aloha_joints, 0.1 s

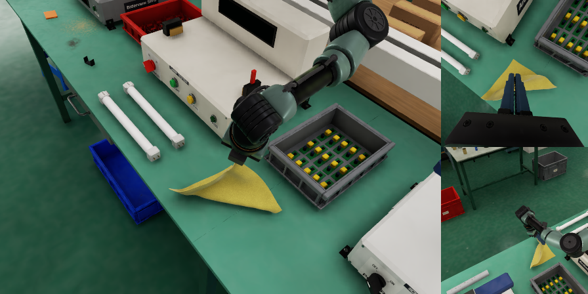R joints -33 59 84 75 -79 -103 -25, 428 -82 128, -43 -7 -90, 26 94 -20, 2. Torso joints 711. Camera 910 -89 696, -66 -5 -75, -12 99 5
[-0.575, 1.022, 1.469, 1.313, -1.375, -1.805, -0.443, 0.02, 0.711]

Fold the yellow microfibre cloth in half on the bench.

[-0.605, 1.041, 1.526, 1.412, -1.477, -1.776, -0.587, 0.00, 0.711]
